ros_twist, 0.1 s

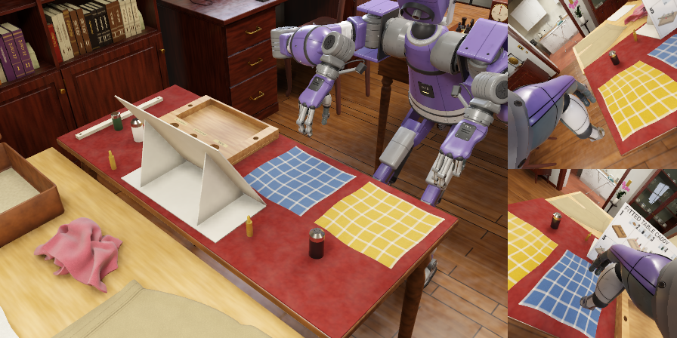R 554 -56 161, -1 0 -100, 100 -2 -1, 56, tips 15 12 124, 24 82 126, 6 83 125, -10 40 66. L 526 327 164, -1 0 -100, -100 2 1, 56, tips 15 -12 124, 24 -82 126, 6 -83 125, -10 -40 66. Base. Camera 1540 729 935, -55 -59 -59, -70 71 -5

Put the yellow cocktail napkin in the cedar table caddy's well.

right_twist: {linear: {x: 0.064, y: 0.205, z: -0.089}, angular: {x: 0.00, y: 0.00, z: 0.00}}
right_gripper: {position: 0.049}
right_thumb: {thumb_x: 0.000, thumb_y: 0.078, thumb_z: 0.001}
right_index: {index_x: 0.000, index_y: -0.041, index_z: 0.000}
right_middle: {middle_x: -0.002, middle_y: -0.039, middle_z: 0.000}
right_ring: {ring_x: 0.000, ring_y: 0.000, ring_z: 0.000}
left_twist: {linear: {x: 0.118, y: -0.029, z: -0.110}, angular: {x: 0.02, y: -0.04, z: -0.06}}
left_gripper: {position: 0.049}
left_thumb: {thumb_x: 0.000, thumb_y: -0.078, thumb_z: 0.000}
left_index: {index_x: 0.000, index_y: 0.043, index_z: 0.000}
left_middle: {middle_x: 0.000, middle_y: 0.039, middle_z: 0.000}
left_ring: {ring_x: 0.000, ring_y: 0.000, ring_z: 0.000}
cmd_vel: {linear: {x: 0.000, y: 0.000}, angular: {z: 0.00}}
